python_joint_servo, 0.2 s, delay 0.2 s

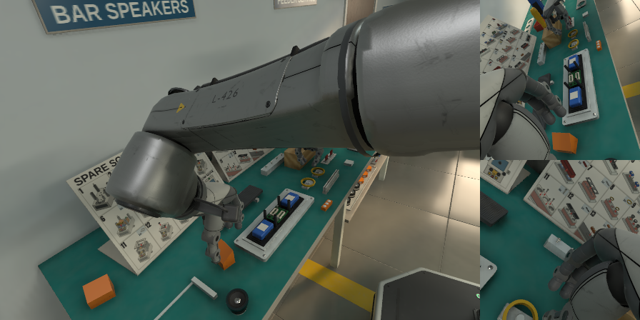R joints 57 33 -80 120 22 -99 104, 564 -33 93, 4 0 -100, 99 -16 4, 23, tips 15 31 135, 26 70 135, 7 70 135, -11 43 71. L joints 84 89 -96 88 144 -63 -81, 566 486 218, 0 0 -100, -20 98 0, 66, tips 12 -10 134, 26 -92 135, 7 -92 135, -11 -44 71. Torso joints 704. Base. Camera 347 744 565, 48 -73 -49, -86 -49 -11
right.servo_j([0.991, 0.584, -1.398, 2.100, 0.377, -1.722, 1.823])
right.gripper.move(0.023)
right.move_thumb(0.015, 0.031, 0.135)
right.move_index(0.026, 0.070, 0.135)
right.move_middle(0.007, 0.070, 0.135)
right.move_ring(-0.011, 0.043, 0.071)
left.servo_j([1.458, 1.561, -1.669, 1.539, 2.512, -1.097, -1.411])
left.gripper.move(0.066)
left.move_thumb(0.012, -0.010, 0.134)
left.move_index(0.026, -0.092, 0.135)
left.move_middle(0.007, -0.092, 0.135)
left.move_ring(-0.011, -0.044, 0.071)
torso.move(0.704)
base.move(0.000, 0.000, 0.000)

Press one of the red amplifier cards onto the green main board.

right.servo_j([0.906, 0.834, -1.390, 2.243, 0.336, -1.617, 1.782])
right.gripper.move(0.020)
right.move_thumb(0.015, 0.032, 0.135)
right.move_index(0.026, 0.069, 0.135)
right.move_middle(0.007, 0.069, 0.135)
right.move_ring(-0.011, 0.044, 0.071)
left.servo_j([1.458, 1.561, -1.669, 1.538, 2.512, -1.099, -1.411])
